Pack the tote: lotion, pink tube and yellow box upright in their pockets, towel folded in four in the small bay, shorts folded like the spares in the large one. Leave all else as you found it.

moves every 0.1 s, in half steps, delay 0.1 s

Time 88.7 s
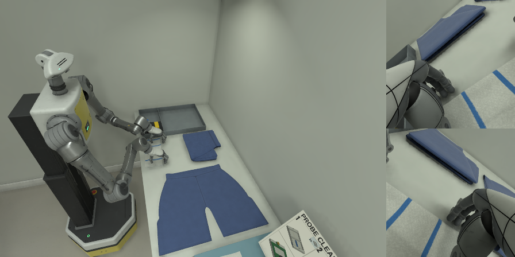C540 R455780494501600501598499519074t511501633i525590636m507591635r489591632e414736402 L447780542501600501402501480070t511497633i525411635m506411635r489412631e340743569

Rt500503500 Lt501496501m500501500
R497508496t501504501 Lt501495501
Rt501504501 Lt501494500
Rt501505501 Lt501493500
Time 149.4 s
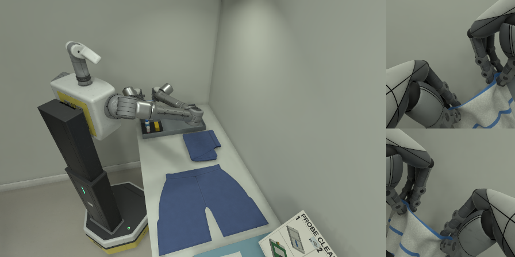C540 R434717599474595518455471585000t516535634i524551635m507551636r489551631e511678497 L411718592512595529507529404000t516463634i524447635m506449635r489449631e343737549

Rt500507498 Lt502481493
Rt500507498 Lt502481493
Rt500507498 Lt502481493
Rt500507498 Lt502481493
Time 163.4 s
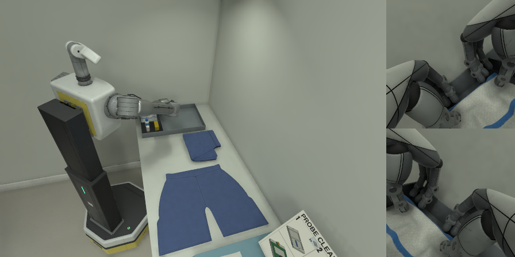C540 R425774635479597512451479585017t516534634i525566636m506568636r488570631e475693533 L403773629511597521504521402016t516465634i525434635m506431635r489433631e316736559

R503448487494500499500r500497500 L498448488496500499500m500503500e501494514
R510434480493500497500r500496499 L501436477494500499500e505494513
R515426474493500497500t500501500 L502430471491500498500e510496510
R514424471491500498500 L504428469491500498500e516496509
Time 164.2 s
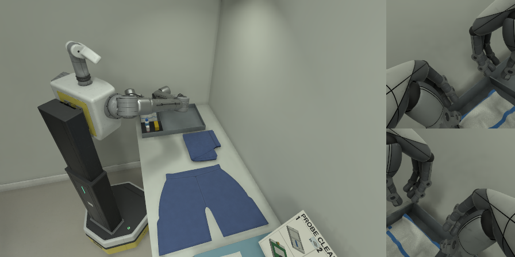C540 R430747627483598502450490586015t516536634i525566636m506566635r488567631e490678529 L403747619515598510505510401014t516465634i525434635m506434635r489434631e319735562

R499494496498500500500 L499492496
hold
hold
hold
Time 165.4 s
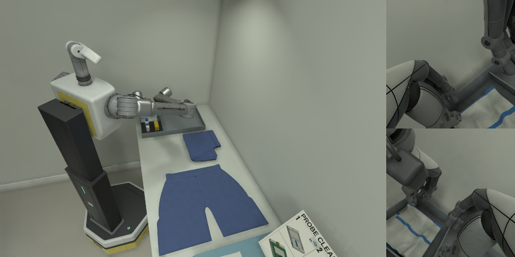C540 R439744611487599502462493592036t514525634i525577636m506577635r488577631e501680515 L408757622504599511514510401014t516465634i525434635m506434635r489434631e328733563

R540496416499518494500 L521552514501490506500
R539498412499518494500 L519550514501490506500
R537502411499518494500 L510540510
R533502412499518494500e524506419 L503528505
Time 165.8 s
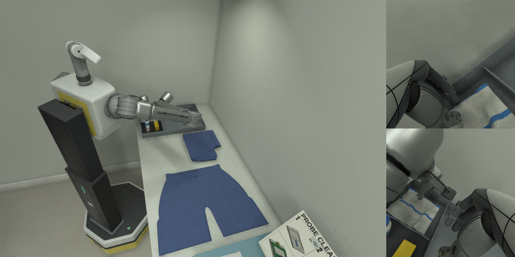C540 R449743593492600504475494597036t514525634i525577636m506577635r488577631e509683497 L413768626498599511521511403014t516465634i525434635m506434635r489434631e337732563

R531506412497522496500e518506421 L499524504
R531510412495528497500e512512420 L497524507500500500500
R529514410495530497500e506516419 L497522507
R526518409495528497500e503516416 L497520507
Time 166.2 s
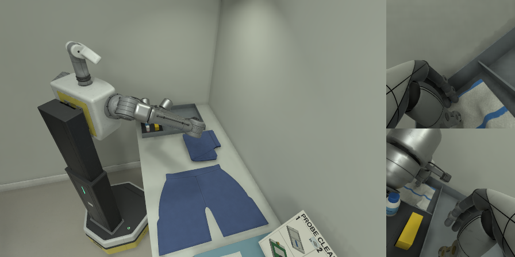C540 R456745575495600504493496600036t514525634i525577636m506577635r488577631e513685478 L413774627497599511521511403014t516465634i525434635m506434635r489434631e338732563

R524520407498526498500e499510416 L495518507
R522524408498526498500 L493516507
R520524408495524497500 L495510503
R520524406495524497500 L496500501
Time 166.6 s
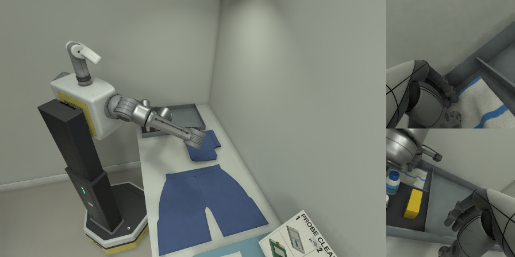C540 R462749555497600503513497599036t514525634i525577636m506577635r488577631e513688459 L413778629497599511521511403014t516465634i525434635m506434635r489434631e338732563

R522524408496524499500 L498486498
R522524410498524498500 L498474498
R520522416498522498500 L500470498
R517522425497520496500e488486441 L499466496
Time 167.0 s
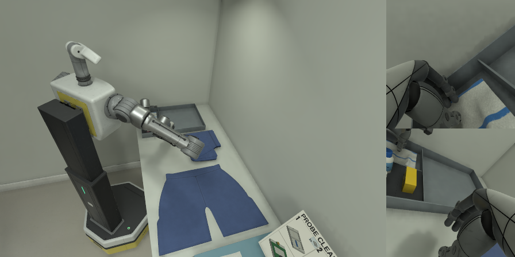C540 R467754536498600502530498595036t514525634i525577636m506577635r488577631e510688440 L413775629498599511521511403014t516465634i525434635m506434635r489434631e338732563

R513518434495518497500 L492452489498506500500
R510516441498516498500 L484436481496512499500e476498513
R508514449498514498500 L481428475494514499500
R506512458498510498500 L482426473494516499500
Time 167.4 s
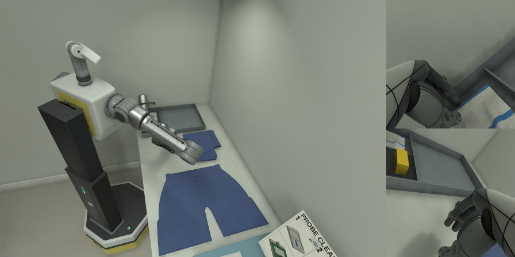C540 R471758522499600501542500591036t514525634i525577636m506577635r488577631e507684428 L411763626499600509515509402014t516465634i525434635m506434635r489434631e335732564

R506508468498508498500 L484428473494516499500
R505504476500506500500 L485434477494514499500
R502502487500504500500 L491458486494508501500
L496484493
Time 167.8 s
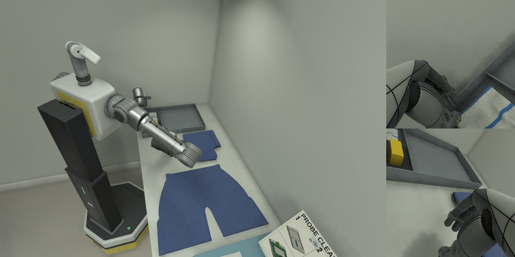C540 R472760516500600500547500588036t514525634i525577636m506577635r488577631e506682422 L409749620501600506505506400014t516465634i525434635m506434635r489434631e331732566

hold
L498500500500500500500
hold
L496498499
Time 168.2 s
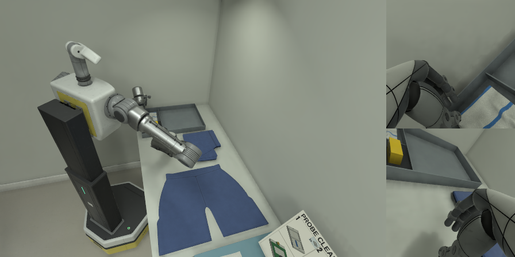C540 R472760516500600500548500588036t514525634i525577636m506577635r488577631e505683422 L409749620500600505504505400014t516465634i525434635m506434635r489434631e332731566

hold
R496498501
R496498503
hold
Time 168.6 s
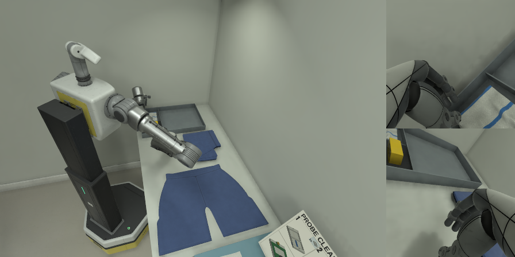C540 R472760516500600500548500588036t514525634i525577636m506577635r488577631e505683422 L408748620500600505504505400014t516465634i525434635m506434635r489434631e331731566

hold
hold
L489498486500506500500t499504500i500496500m500496500r500496500e484500503
L482496471498514500500t499507500i500493500m500493500r500492500
L470494455498522500500t498510500i500490500m500490500r500490500
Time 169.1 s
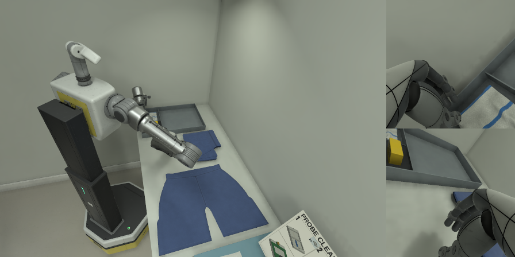C540 R472760516500600500548500588036t514525634i525577636m506577635r488577631e505683422 L408748619500600505503505400016t516465634i525433635m506433635r489433631e330732566

L464494444498526500500
L459494439496528501500
L457494437496530501500e434508485
L456494435496532501500e430504486
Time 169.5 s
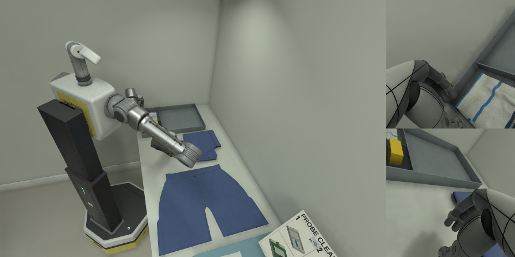C540 R472760516500600500548500588036t514525634i525577636m506577635r488577631e505683422 L401747608500600503485503401035t514475634i525424635m506423635r489423631e319734562

L456494435496530501500e433502483
L461494439496528501500
L464494444496526501500
L473496457496520501500
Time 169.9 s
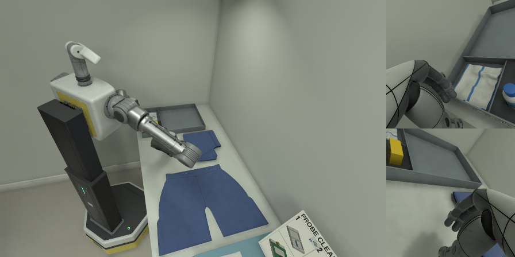C540 R472760516500600500548500588036t514525634i525577636m506577635r488577631e505683422 L392746595500600502463502407036t514475634i525423635m506423635r489423631e305735559

L480498471496514501500
L489498486498508500500
hold
hold
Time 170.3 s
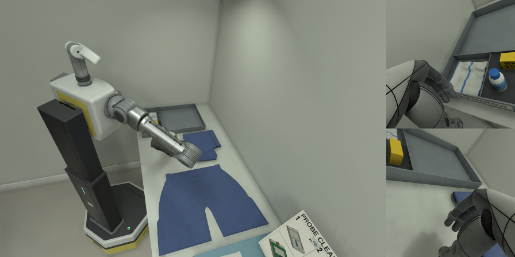C540 R472760516500600500548500588036t514525634i525577636m506577635r488577631e505683422 L388746588500600500453500412036t514475634i525423635m506423635r489423631e298734557

hold
hold
L496500501
L494500501
hold
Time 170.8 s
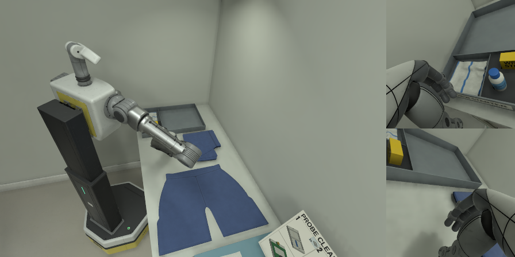C540 R472760516500600500548500588036t514525634i525577636m506577635r488577631e505683422 L388746588500600500453500412036t514475634i525423635m506423635r489423631e298734557

hold
hold
B499499498
B497495490
B493488479
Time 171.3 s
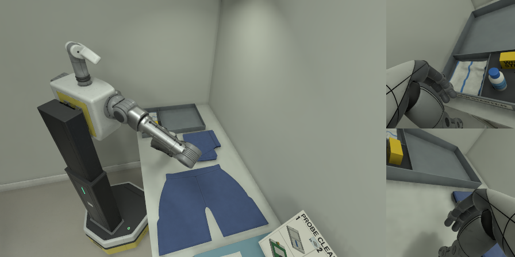C540 R472760516500600500548500588036t514525634i525577636m506577635r488577631e505683422 L389746588500600500453500412036t514475634i525423635m506423635r489423631e298734557

B489482467
B484477457
B481472447
B478467439
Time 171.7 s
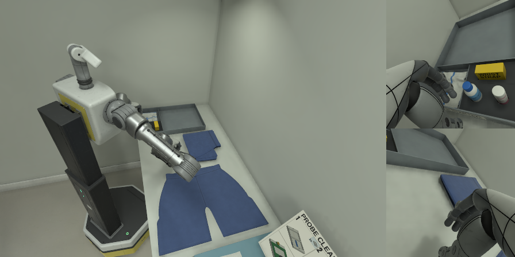C540 R480760495500600500557500582036t514525634i525577636m506577635r488577631e504683402 L405746576500600500443500418036t514475634i525423635m506423635r489423631e309734555

B475463432
B473461427
B471459423
B470458420
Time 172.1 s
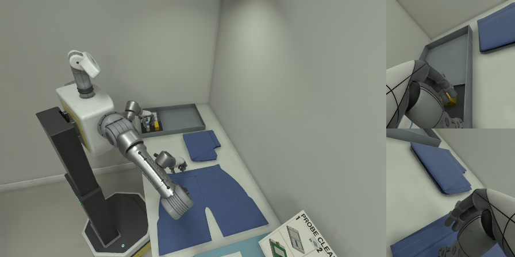C540 R491760453500600500573500569036t514525634i525577636m506577635r488577631e495683359 L434746547500600500428500431036t514475634i525423635m506423635r489423631e334734547

B470458419
B471459421
B472460424
B473462429
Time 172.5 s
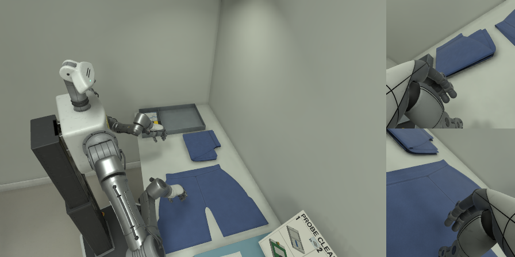C540 R491760403500600500587500550036t514525634i525577636m506577635r488577631e473683311 L458746508500600500413500450036t514475634i525423635m506423635r489423631e361734532

B476465435
B479469442
B482474451
B486479461
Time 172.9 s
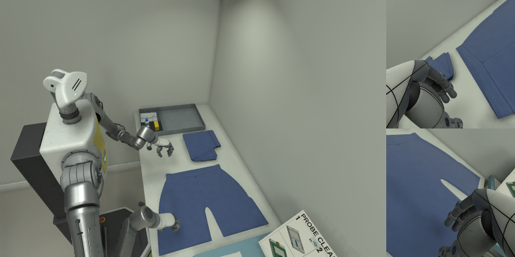C540 R482760361500600500595500531036t514525634i525577636m506577635r488577631e441683271 L470746471500600500405500468036t514475634i525423635m506423635r489423631e383734511

B490485472
B494491483
hold
hold
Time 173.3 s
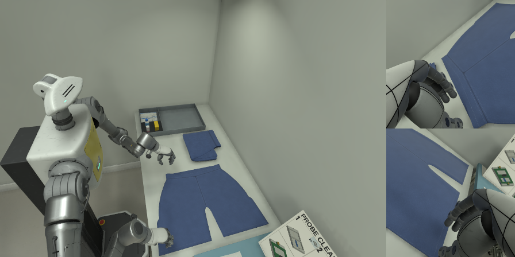C540 R477760350500600500597500525036t514525634i525577636m506577635r488577631e432683262 L472746460500600500403500474036t514475634i525423635m506423635r489423631e387734506

hold
hold
hold
R498504498 L498508498
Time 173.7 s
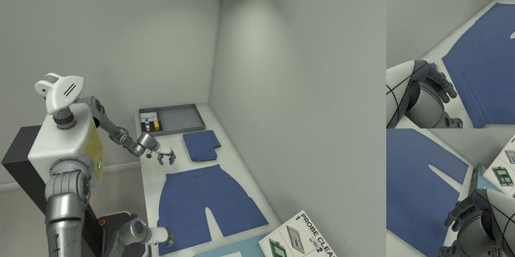C540 R478760351500600500597500526036t514525634i525577636m506577635r488577631e432683262 L472746461500600500403500474036t514475634i525423635m506423635r489423631e388734505

R498510500 L498520500
R496516503500498500500 L500530502
R496522501 L500538500
R496526499500498498500 L500544498
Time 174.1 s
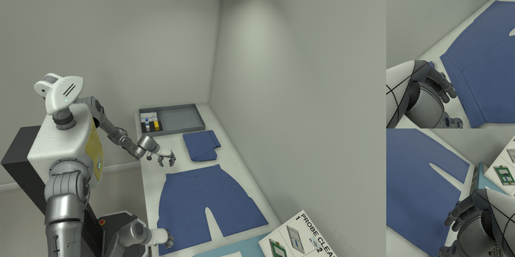C540 R477763351500600500596500526036t514525634i525577636m506577635r488577631e432684262 L473751461500600500403500474036t514475634i525423635m506423635r489423631e386735505

R495530497 L499548496500500498500
R493530497502496500500 L500550498
R495530497 L500552500e482500502
R498530498500498498500 L502552502500500498500e484500501
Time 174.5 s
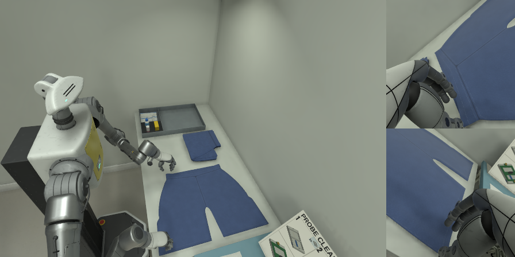C540 R477769350500600501596500528036t514525634i525577636m506577635r488577631e429687263 L473762460500600500403500474036t514475634i525423635m506423635r489423631e381736504

R498532500500498498500 L502552502e485502497
R496530499 L502552500e487504495
R498528498 L500548500e489504494
R498524500 L500542500e491502496
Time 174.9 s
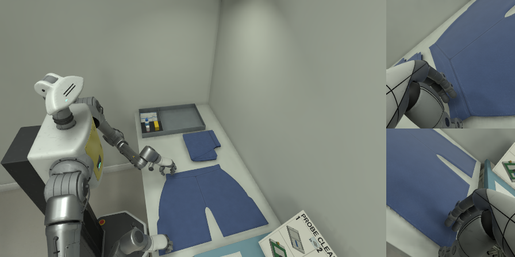C540 R477776350501600501596499529036t514525634i525577636m506577635r488577631e428691264 L474773460500600500403500474036t514475634i525423635m506423635r489423631e378736504

R498520500 L498534500500500498500e493502497
R498516500 L498526502
R500510502 L498518502
R498510500
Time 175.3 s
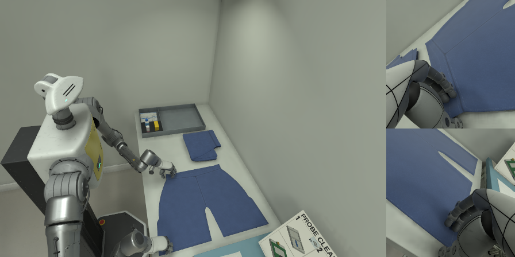C540 R477780350501600501596498529036t514525634i525576635m506576635r488577631e427693265 L475780460501600500403501474035t514475634i525424635m506424635r489423631e377736503

L496508501
hold
hold
Rt501505500i500497500m500498501r500497500 L498508502t501495500i500502500m500503500r500503500
R500510500t501506500i500495500m500496501r500495500 L500508502t501494500i500504500m500504500r500504500
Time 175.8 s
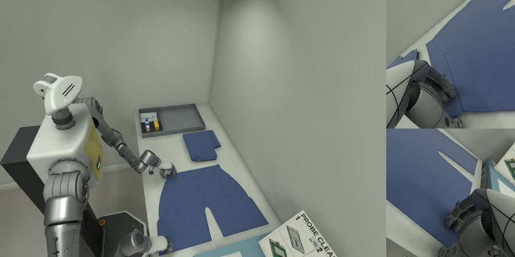C540 R477780350501600501596498529036t514524634i525576635m506576635r488577631e427694265 L475780460502600500403502474035t514475634i525424635m506424635r489423631e376736503

R502508502m500496500 L500508502501500504500t501494500r500504500
Rt501507500i500495500m500495500r500495500 L500508502t501495500i500504501m500504501r500504500
R500510500t501506500i500495500m500495500r500495500 L500508502t501496500m500504501r500504500
R502510500t501507499i500495500r500495500 L500508502t501496500i500504500m500504500r500504500
